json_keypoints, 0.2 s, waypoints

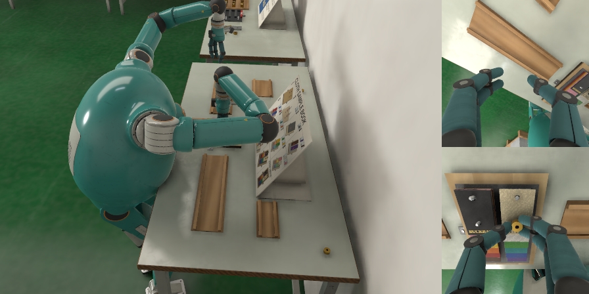R 353 27 911, -1 0 -100, -34 -94 0, 9, tips 0 -13 145, 12 13 146, -12 13 145. L 450 380 1042, 0 0 -100, 13 -99 0, 40, tips 0 29 145, 12 -28 146, -12 -28 146. Base. Camera -58 -1113 1813, 26 72 -64, 94 -33 1
{"right": {"points": [353.6, 27.3, 1031.5, 357.4, 40.9, 911.5, 347.7, 13.8, 911.5], "thumb": [0.0, -13.0, 144.5], "index": [11.5, 13.2, 145.7], "middle": [-11.5, 12.5, 145.2]}, "left": {"points": [450.1, 380.7, 1162.4, 453.3, 350.6, 1042.5, 445.7, 410.0, 1042.4], "thumb": [0.0, 29.2, 145.5], "index": [11.5, -27.8, 146.4], "middle": [-11.5, -27.8, 146.5]}, "base": [0.0, 0.0, 0.000]}

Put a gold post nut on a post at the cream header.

{"right": {"points": [354.5, 26.8, 1030.5, 359.2, 35.3, 910.5, 347.7, 18.9, 910.5], "thumb": [0.0, -5.3, 141.6], "index": [11.5, 7.7, 143.5], "middle": [-11.5, 6.8, 143.3]}, "left": {"points": [450.2, 380.7, 1162.4, 453.4, 350.8, 1042.5, 445.8, 409.9, 1042.4], "thumb": [0.0, 28.7, 146.0], "index": [11.5, -27.4, 146.3], "middle": [-11.5, -28.0, 146.4]}, "base": [0.0, 0.1, 0.000]}
